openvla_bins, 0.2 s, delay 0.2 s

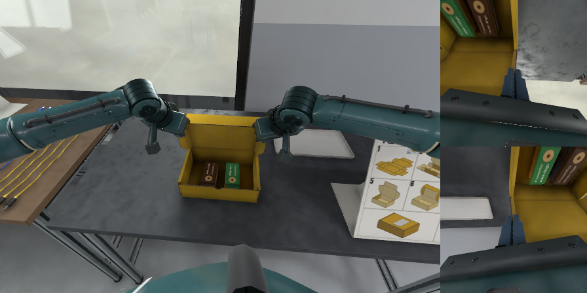R 136 -23 580, -7 26 96, -98 17 -12, 2. L -126 -41 596, 15 27 95, -94 -26 23, 2. Base. Head 6 43. Camera 575, 0 -73 -68

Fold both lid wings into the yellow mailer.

121 128 129 128 145 149 0 135 129 127 128 110 107 0 128 128 128 128 128
